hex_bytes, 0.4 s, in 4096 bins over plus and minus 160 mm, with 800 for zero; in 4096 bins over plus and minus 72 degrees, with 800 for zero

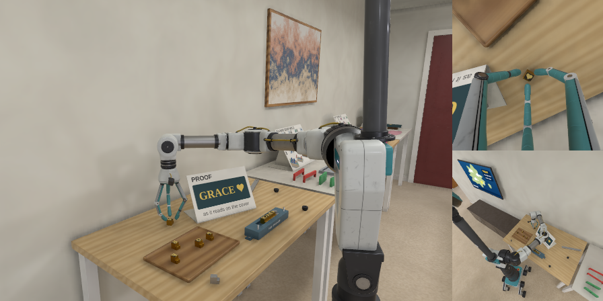R -221 506 1102, 0 100 0, -97 0 22, 35, tips 0 -24 199, 20 12 200, -21 12 200. Base. Camera 544, 0 21 98, 100 0 0

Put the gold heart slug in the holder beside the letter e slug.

7EF7F087A800800800CCF800800800800800800800800800800800800
